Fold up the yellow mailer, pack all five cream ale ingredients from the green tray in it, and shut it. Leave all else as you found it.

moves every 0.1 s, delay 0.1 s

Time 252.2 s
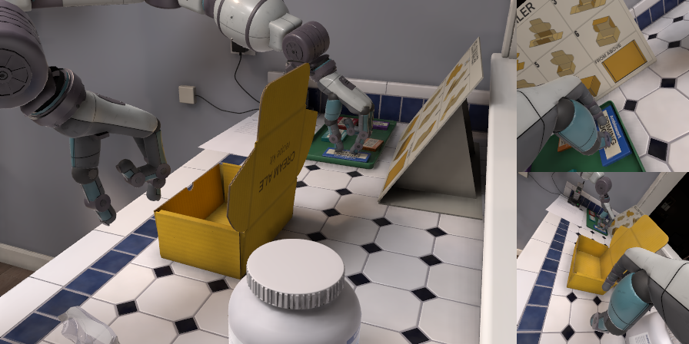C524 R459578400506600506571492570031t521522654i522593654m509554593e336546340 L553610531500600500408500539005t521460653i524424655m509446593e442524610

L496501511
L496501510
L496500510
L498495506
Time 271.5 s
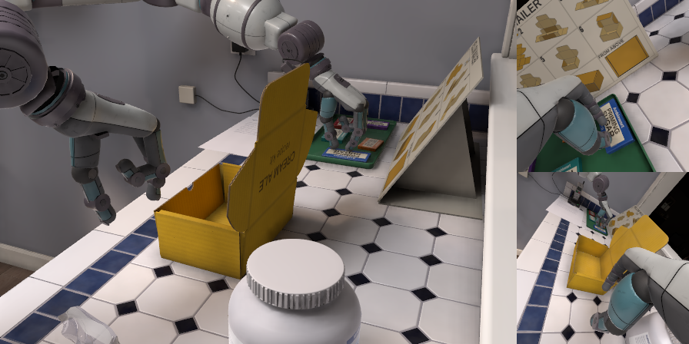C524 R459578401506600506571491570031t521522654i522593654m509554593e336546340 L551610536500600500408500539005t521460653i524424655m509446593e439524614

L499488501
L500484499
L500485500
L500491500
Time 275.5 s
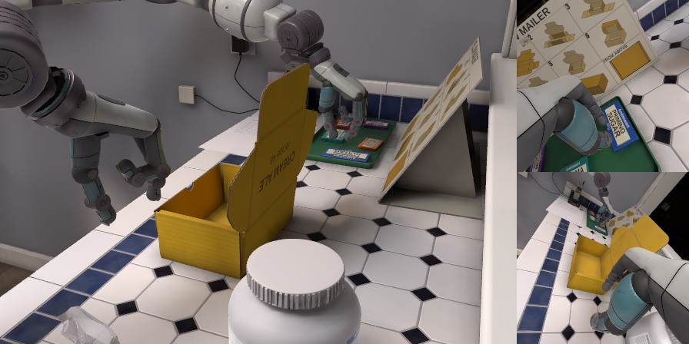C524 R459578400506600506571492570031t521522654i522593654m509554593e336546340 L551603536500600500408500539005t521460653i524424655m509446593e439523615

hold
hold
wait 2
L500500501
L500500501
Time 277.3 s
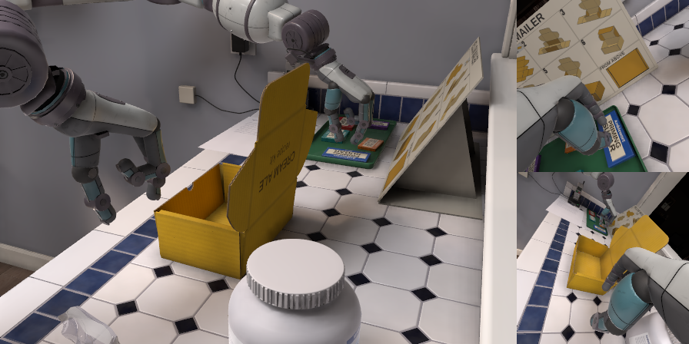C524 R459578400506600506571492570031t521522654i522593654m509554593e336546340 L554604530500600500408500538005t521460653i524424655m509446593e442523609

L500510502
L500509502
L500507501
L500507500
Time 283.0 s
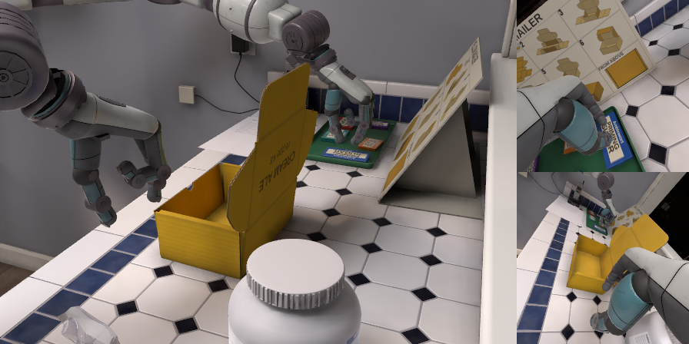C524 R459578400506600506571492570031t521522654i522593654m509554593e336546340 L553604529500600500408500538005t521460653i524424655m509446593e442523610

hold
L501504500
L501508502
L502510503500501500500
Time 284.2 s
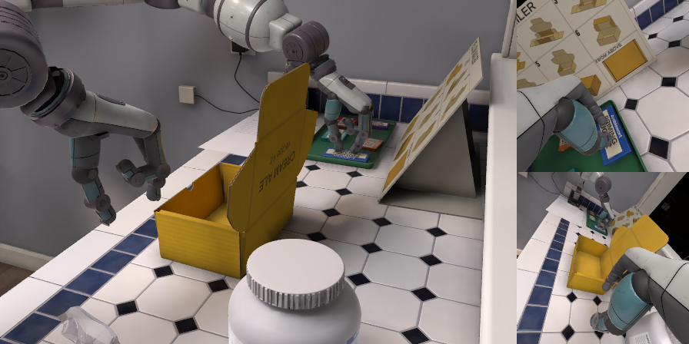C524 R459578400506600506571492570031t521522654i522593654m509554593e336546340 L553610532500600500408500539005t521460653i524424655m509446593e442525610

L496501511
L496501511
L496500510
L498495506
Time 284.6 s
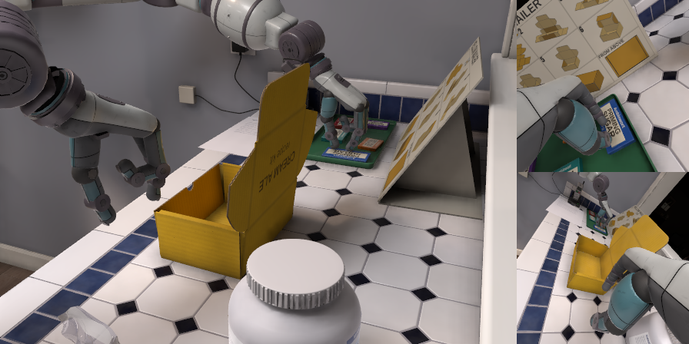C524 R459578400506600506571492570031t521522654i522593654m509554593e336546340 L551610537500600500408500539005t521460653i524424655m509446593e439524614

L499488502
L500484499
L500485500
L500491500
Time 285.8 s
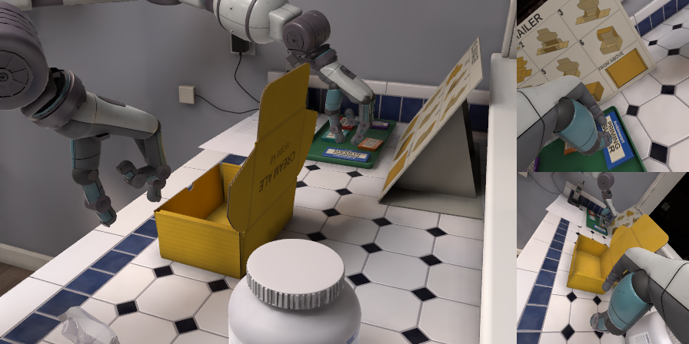C524 R459578400506600506571492570031t521522654i522593654m509554593e336546340 L554604529499600500408499539005t521460653i524424655m509446593e442523609

hold
hold
L500504500
L500508502e500499500
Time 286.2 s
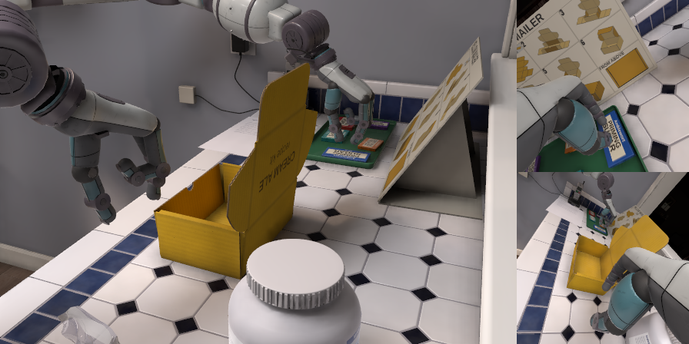C524 R459578401506600506571492570031t521522654i522593654m509554593e336546340 L553604530500600500408500539005t521460653i524424655m509446593e442523610

L500510503
L500508502
L499508501
L500507500
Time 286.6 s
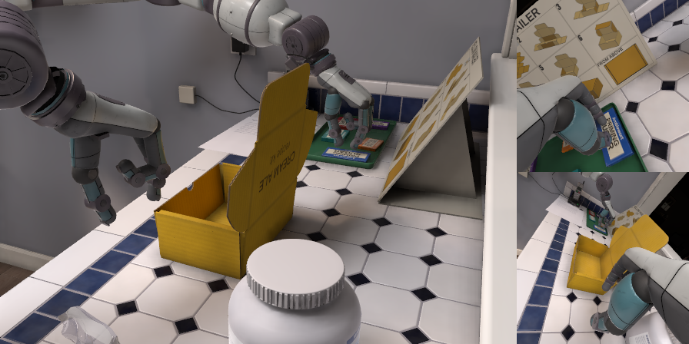C524 R459578401506600506571492570031t521522654i522593654m509554593e336546340 L553608531500600500408500539005t521460653i524424655m509446593e442524609

L500506500
L500505500
L498504504
L497501508
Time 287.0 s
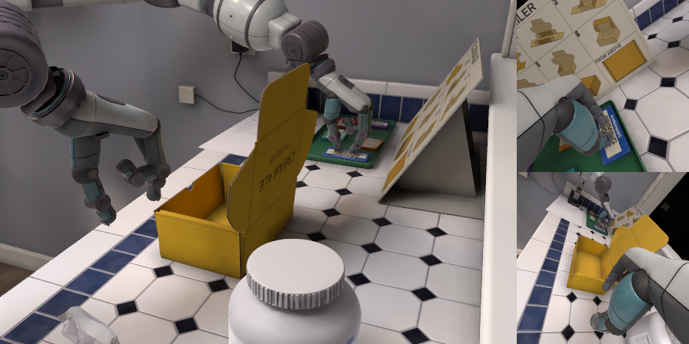C524 R459578400506600506571492570031t521522654i522593654m509554593e336546340 L553610531500600500408500539005t521460653i524424655m509446593e442525609

L496501511
L496501511
L496501510
L496500510
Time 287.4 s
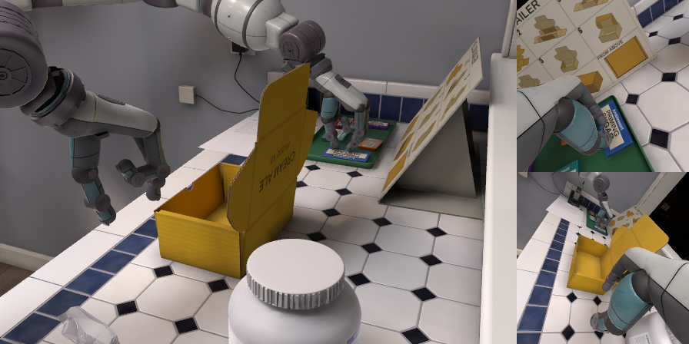C524 R459578401506600506571492570031t521522654i522593654m509554593e336546340 L551610535500600500408500539005t521460653i524424655m509446593e440525613

L497494507
L499488503
L500484499
L500485499
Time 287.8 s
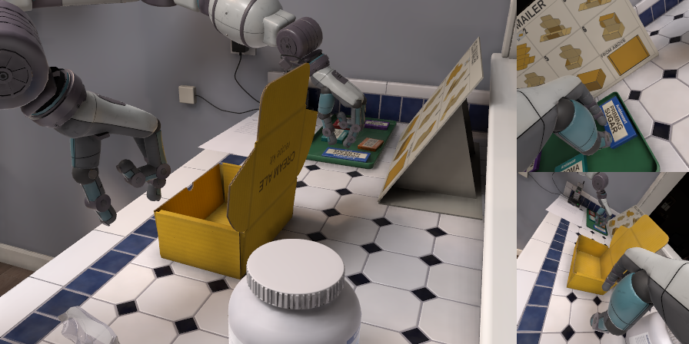C524 R459578401506600506571492570031t521522654i522593654m509554593e336546340 L551607537500600500408500539005t521460653i524424655m509446593e438524615

L500490500e500494500
hold
hold
L500502500
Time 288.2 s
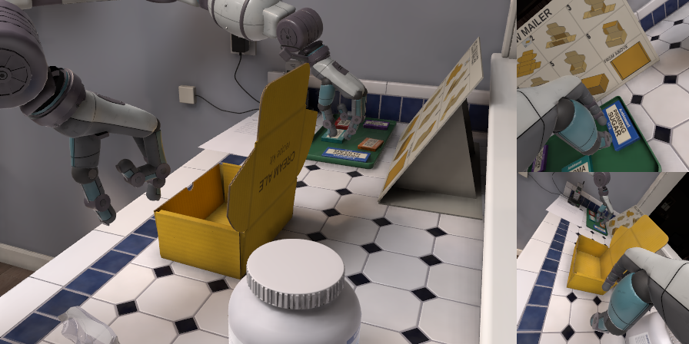C524 R459578400506600506571492570031t521522654i522593654m509554593e336545340 L551603537500600500408500539005t521460653i524424655m509446593e438522615

hold
hold
L506500487
L511500476
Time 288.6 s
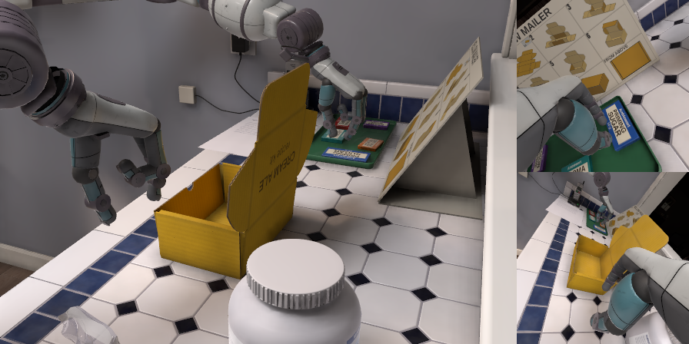C524 R459578401506600506571492570031t521522654i522593654m509554593e336545340 L552603534500600500408500539005t521460653i524424655m509446593e439523614

L509500479
hold
hold
L499499502
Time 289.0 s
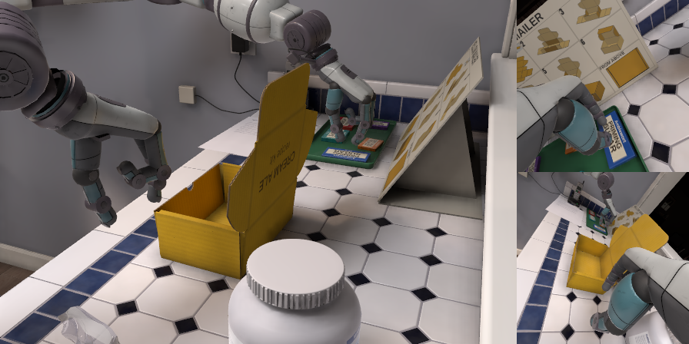C524 R459578400506600506571492570031t521522654i522593654m509554593e336545340 L554603530500600500408500539005t521460653i524424655m509446593e442523610

hold
hold
L500504499
L500508499
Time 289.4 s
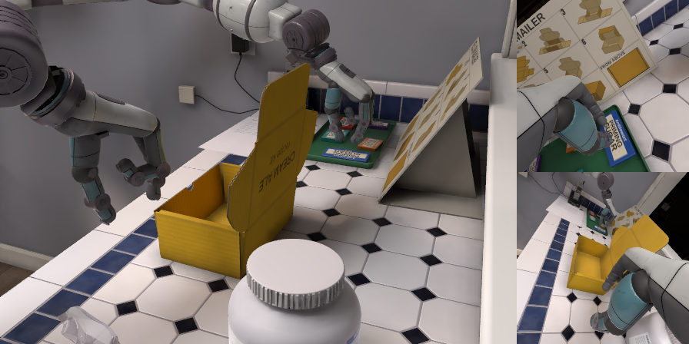C524 R459578400506600506571492570031t521522654i522593654m509554593e336545340 L554604530500600500408500539005t521460653i524424655m509446593e442523610

L499510500500501500500
L499509501
L499508501
L500507501
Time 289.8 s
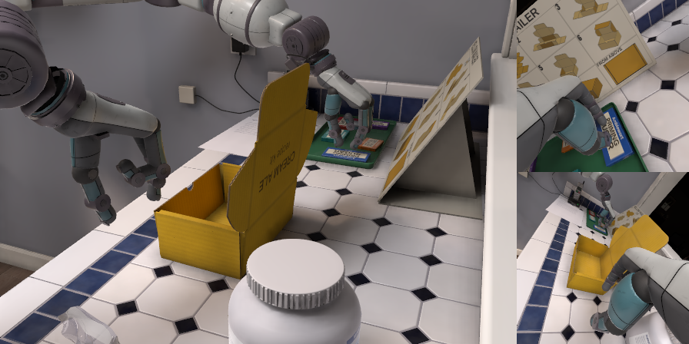C524 R459578401506600506571492570031t521522654i522593654m509554593e336545340 L553608531500600500408500540005t521460653i524424655m509446593e442525609

L500506500
L500506500
L498504504
L497501508
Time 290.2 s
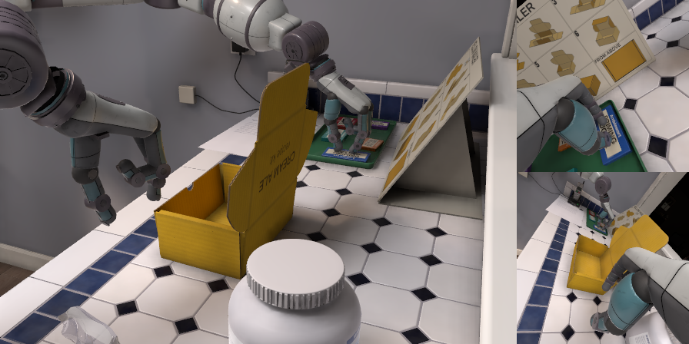C524 R459578400506600506571492570031t521522654i522593654m509554593e336545340 L553610531500600500408500540005t521460653i524424655m509446593e442525610

L496501511e496497507
L496501511
L495501510
L496500510
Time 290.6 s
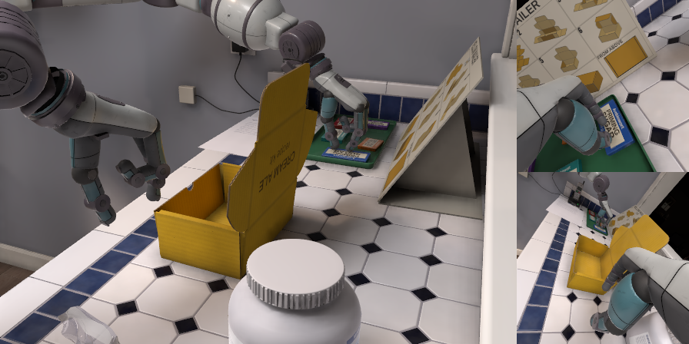C524 R459578400506600506571492570031t521522654i522593654m509554593e336546340 L551610535500600500408500540005t521460653i524424655m509446593e440525613

L498495507
L499488502
L500484499
L500485499
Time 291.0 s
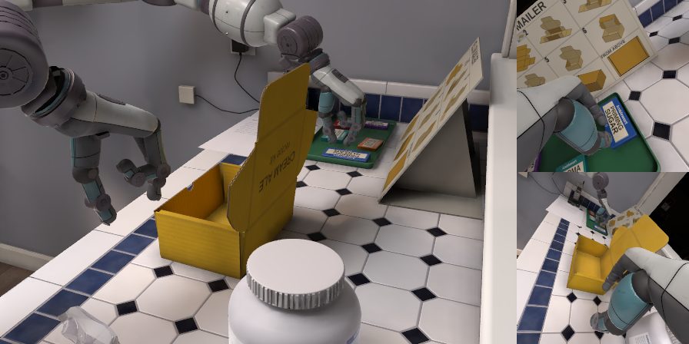C524 R459578401506600506571492570031t521522654i522593654m509554593e336546340 L551606537500600500408500540005t521460653i524424655m509446593e438524615

L500491500
hold
hold
hold
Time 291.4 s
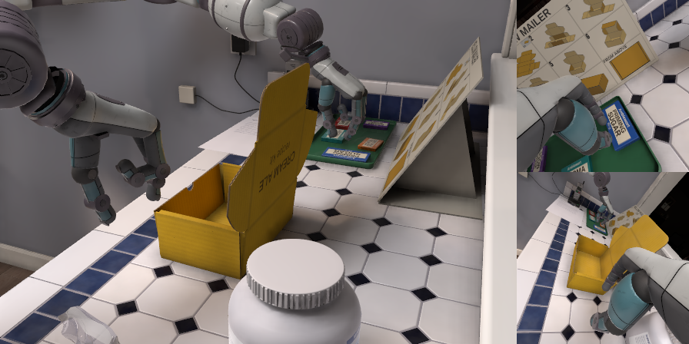C524 R459578400506600506571492570031t521522654i522593654m509554593e336546340 L551604537500600500408500540005t521460653i524424655m509446593e438523615

hold
L503500488
L505500478500499500500
L504500481
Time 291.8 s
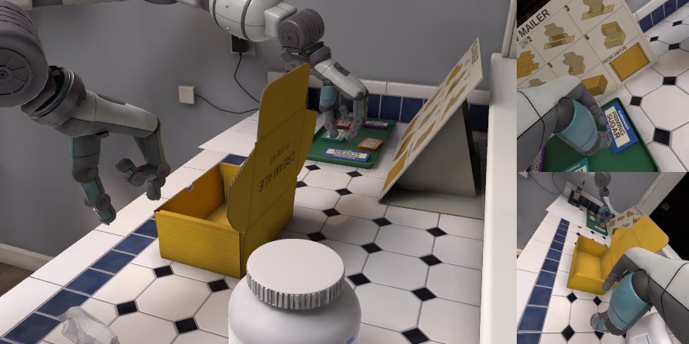C524 R459578401506600506571492570031t521522654i522593654m509554593e336546340 L552603533500600500408500540005t521460653i524424655m509446593e440523612

hold
hold
hold
hold
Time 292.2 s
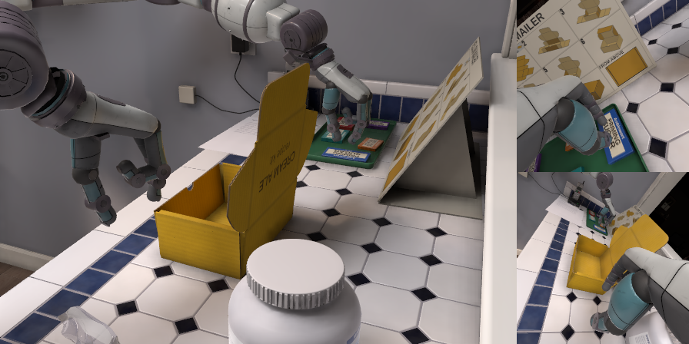C524 R459578401506600506571492570031t521522654i522593654m509554593e336546340 L552603531500600500408500539005t521460653i524424655m509446593e441523611

hold
L501505498e502498497
L502508498
L503509499
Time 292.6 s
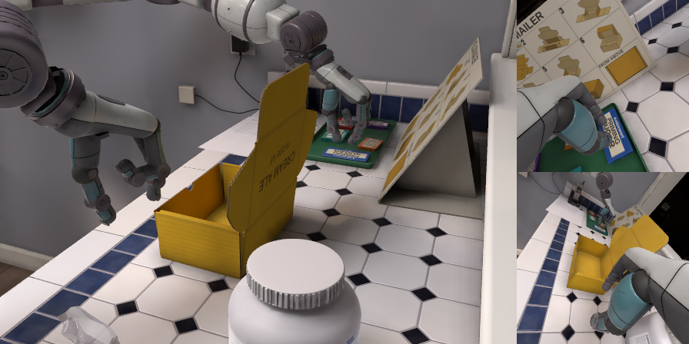C524 R459578400506600506571492570031t521522654i522593654m509554593e336546340 L553605530500600500408500539005t521460653i524424655m509446593e442523610

L502510500
L501508500
L501506500
L500506500
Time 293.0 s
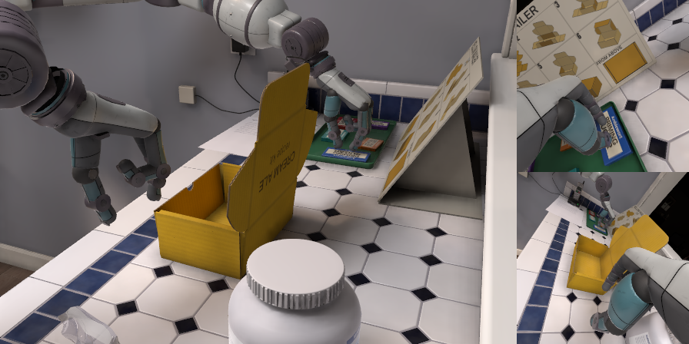C524 R459578401506600506571492570031t521522654i522593654m509554593e336546340 L553609531500600500408500539005t521460653i524424655m509446593e442524609

L500506500
L498504504
L497501508
L496501511
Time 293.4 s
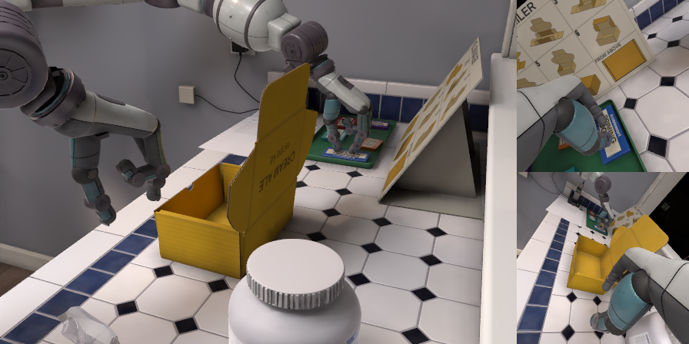C524 R459578400506600506571492570031t521522654i522593654m509554593e336546340 L553610532500600500408500539005t521460653i524424655m509446593e441525610

L495501511
L495501510
L496500510
L498494507
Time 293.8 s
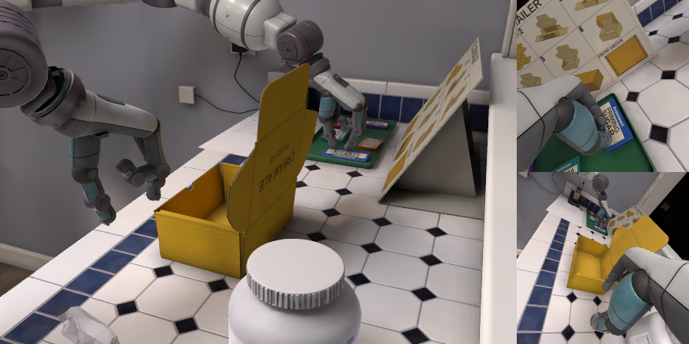C524 R459578400506600506571491570031t521522654i522593654m509554593e336546340 L551610537500600500408500539005t521460653i524424655m509446593e439525614

L499488502
L500484499e498492502
L500485499
L501490500
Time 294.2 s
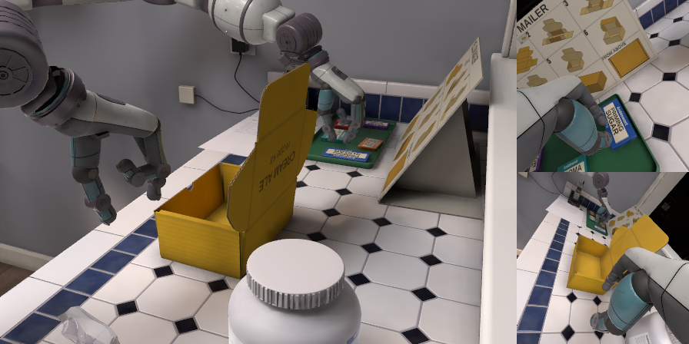C524 R459578400506600506571492570031t521522654i522593654m509554593e336545340 L551603537500600500408500539005t521460653i524424655m509446593e438523615

hold
hold
hold
L506500486
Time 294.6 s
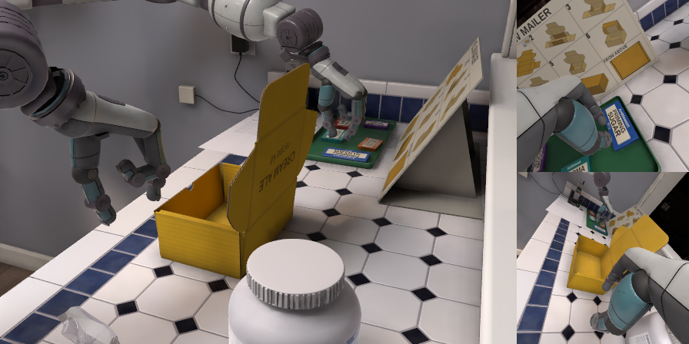C524 R459578401506600506571492570031t521522654i522593654m509554593e336546340 L551604537500600500408500539005t521460653i524424655m509446593e438523615

L510499475
L508500479
L504500492
hold
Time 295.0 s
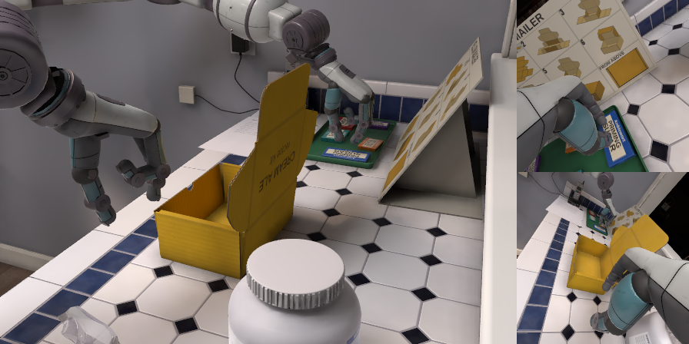C524 R460578400506600506571492570031t521522654i522593654m509554593e336546340 L554604530499600500408499539005t521460653i524424655m509446593e442523610

hold
hold
hold
L500505500
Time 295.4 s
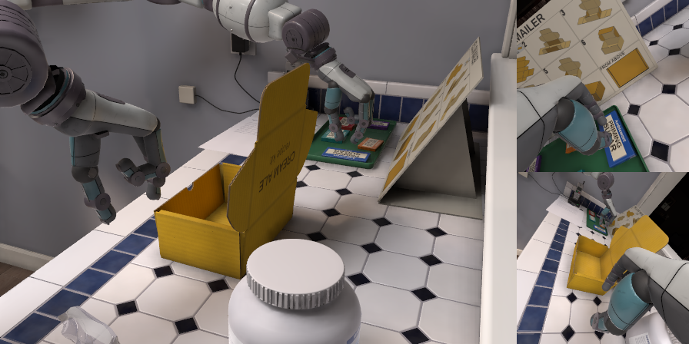C524 R459578401506600506571492570031t521522654i522593654m509554593e336546340 L553603530500600500408500539005t521460653i524424655m509446593e442523610

L500508500
L500510501
L500508501
L500508501
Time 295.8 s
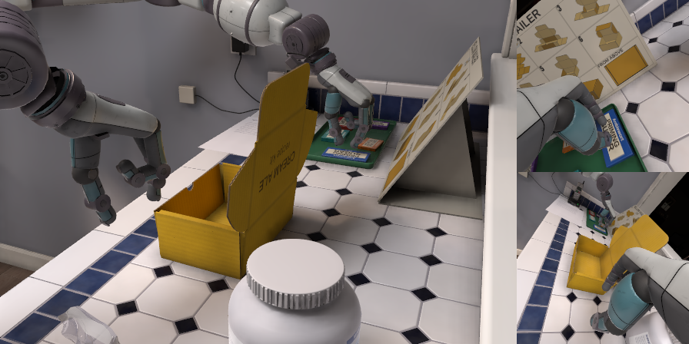C524 R459578401506600506571492570031t521522654i522593654m509554593e336546340 L553607530500600500408500539005t521460653i524424655m509446593e442524609

L500507500
L500507500
L500506501
L499504505e499497502
